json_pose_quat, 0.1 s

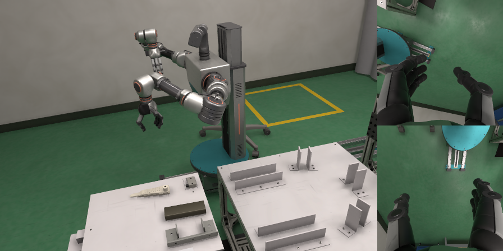R 321 -255 894, 0 0 -100, 0 100 0, 126, tips 0 -75 145, 23 74 147, 0 74 147, -23 74 147. L 469 360 806, 2 -10 -99, 96 27 -1, 55, tips 0 37 145, 23 -36 147, 0 -35 147, -23 -35 147. Base. Camera 530 1624 1496, -17 -85 -50, -96 26 -11
{"right": {"position": [0.321, -0.255, 0.894], "rotation": [0.000, 0.000, 1.000, 0.000], "gripper": 0.126, "thumb": [0.000, -0.075, 0.145], "index": [0.023, 0.074, 0.147], "middle": [0.000, 0.074, 0.147], "ring": [-0.023, 0.074, 0.147]}, "left": {"position": [0.469, 0.360, 0.806], "rotation": [0.038, 0.604, 0.795, -0.033], "gripper": 0.055, "thumb": [0.000, 0.037, 0.145], "index": [0.023, -0.036, 0.147], "middle": [0.000, -0.035, 0.147], "ring": [-0.023, -0.035, 0.147]}, "base": [0.000, 0.000, 0.000]}

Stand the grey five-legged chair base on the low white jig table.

{"right": {"position": [0.320, -0.255, 0.894]}, "left": {"position": [0.469, 0.361, 0.806], "rotation": [0.039, 0.604, 0.795, -0.032], "ring": [-0.023, -0.036, 0.147]}, "base": [-0.054, 0.003, -0.121]}
